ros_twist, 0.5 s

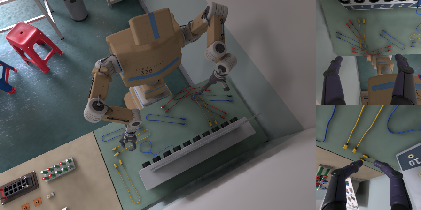R 435 -369 913, 30 -39 -87, 79 61 0, 25, tips 0 -21 146, 0 20 147. L 394 193 1197, 0 0 -100, 0 -100 0, 126, tips 0 75 146, 0 -74 147. Base. Camera 663 -278 2144, -31 16 -94, 45 89 1

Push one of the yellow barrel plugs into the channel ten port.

right_twist: {linear: {x: -0.065, y: -0.092, z: -0.035}, angular: {x: -0.02, y: 0.00, z: -0.69}}
right_gripper: {position: 0.025}
right_thumb: {thumb_x: 0.000, thumb_y: 0.000, thumb_z: 0.000}
right_index: {index_x: 0.000, index_y: 0.000, index_z: 0.000}
left_twist: {linear: {x: 0.000, y: -0.001, z: 0.000}, angular: {x: 0.00, y: 0.00, z: 0.00}}
left_gripper: {position: 0.126}
left_thumb: {thumb_x: 0.000, thumb_y: 0.000, thumb_z: 0.000}
left_index: {index_x: 0.000, index_y: 0.000, index_z: 0.000}
cmd_vel: {linear: {x: 0.000, y: 0.000}, angular: {z: 0.000}}
